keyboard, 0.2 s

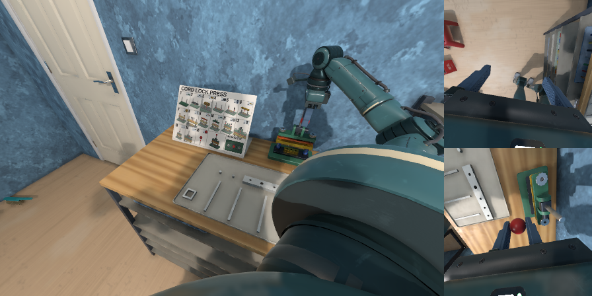R 311 295 541, 0 100 -1, 38 1 93, 31. L -448 280 -38, -14 98 11, 62 0 79, 110. Base. Head -42 38. Camera 1356, 0 62 79, 100 0 0

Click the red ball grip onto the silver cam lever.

R> d6 r30 w20 x31
